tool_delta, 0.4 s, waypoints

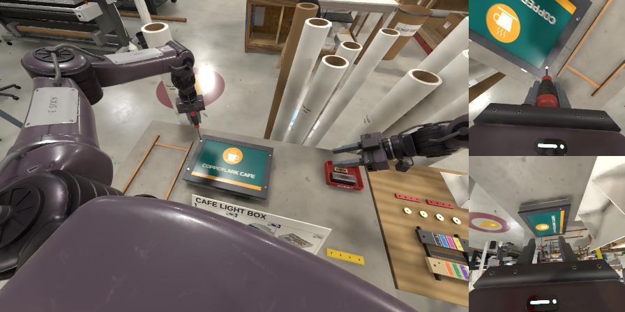R 349 453 282, -67 71 22, -31 -1 -95, 47. L -184 531 535, 0 100 0, -97 0 -22, 29. Base. Head 23 57. Camera 1628, 0 84 54, 100 0 0

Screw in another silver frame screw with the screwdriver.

R500500500 L499500501500500500471 B500500500
